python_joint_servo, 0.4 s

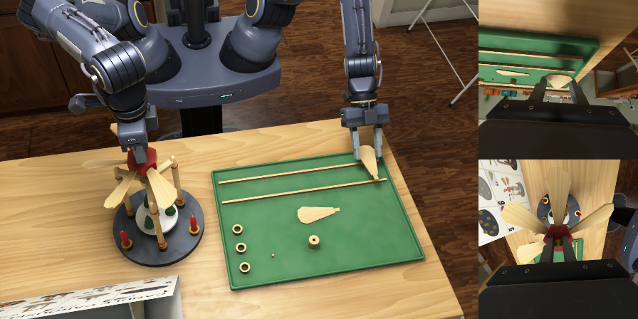R joints 8 43 49 57 -48 101 -61, 559 -165 297, 1 1 -100, -100 0 -1, 17. L joints 10 25 -28 123 -53 -25 21, 475 379 69, 71 0 -70, 0 100 0, 45. Torso joints 530. Base. Camera 1182 -77 1082, -59 10 -80, 16 99 1
right.servo_j([0.139, 0.750, 0.860, 0.987, -0.845, 1.768, -1.058])
right.gripper.move(0.017)
left.servo_j([0.176, 0.438, -0.483, 2.152, -0.923, -0.441, 0.363])
left.gripper.move(0.045)
torso.move(0.530)
base.move(0.000, 0.000, 0.000)

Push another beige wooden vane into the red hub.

right.gripper.move(0.000)
left.servo_j([0.102, 0.290, -0.382, 2.232, -0.984, -0.304, 0.467])
left.gripper.move(0.035)
